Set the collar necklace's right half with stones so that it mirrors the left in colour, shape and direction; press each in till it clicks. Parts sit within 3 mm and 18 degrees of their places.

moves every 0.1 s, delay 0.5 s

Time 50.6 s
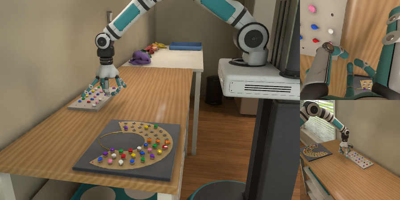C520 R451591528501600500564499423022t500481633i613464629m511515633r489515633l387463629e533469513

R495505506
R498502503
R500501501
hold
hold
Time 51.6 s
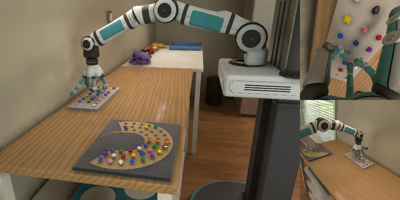C520 R431596552500600500578500437022t500481633i613464629m511515633r489515633l387463629e521496525

R500515499
R501513499
R501507500
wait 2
Rt500502500m499498500r501498500
Rt500505500m497496500r503496500
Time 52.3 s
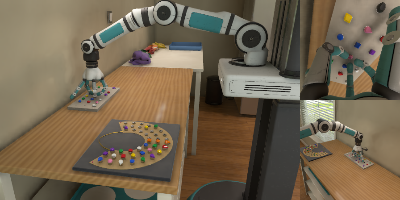C520 R430601552501600500578499437022t500481633i613464629m511515633r489515633l387463629e520500525

Rt500505500m497496500r503496500
Rt500505500m497496500r503496500
Rt500504497i499500501m497497497r502497497l501500501
Rt500509493i494502505m495493493r505493494l503501503
Rt500511490m493490490r507491491l507502506
R501498500t500510492i494502505m494492493r506492493l507503506
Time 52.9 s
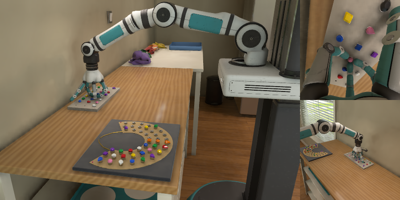C520 R430603552500600500578500437018t500483633i613464629m510513633r490514633l387463629e520501525

R502496500i494502505m494491493l506502505
R502493500i494502505l506502505
R501490500i494502504l506502504
R501486500i494502504l505502504
R501484500500499500500i493502504r506493494l503501502
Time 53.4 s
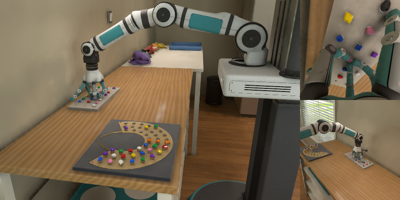C520 R430603552500600500578500437009t500488632i608465633m508511632r492510632l390464632e520501525

R501489500i493502504m495492493l503501502
Rt500509493i493502504l501500501
R501499501i494502503l502500501
hold
R502498500
